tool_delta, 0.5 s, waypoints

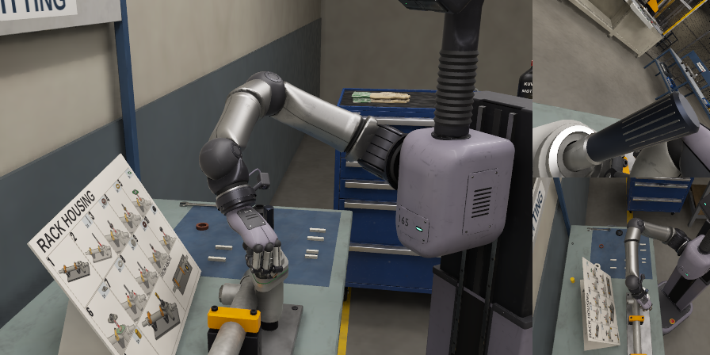R -8 435 807, 0 100 0, 59 0 -81, 0, tips 13 29 90, 16 46 91, 5 38 52, -8 35 47. Base. Camera 572, 0 31 95, 100 1 0

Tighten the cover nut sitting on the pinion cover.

R500499501500500500516t500491500i498517500m500498506r500499505 B500500500
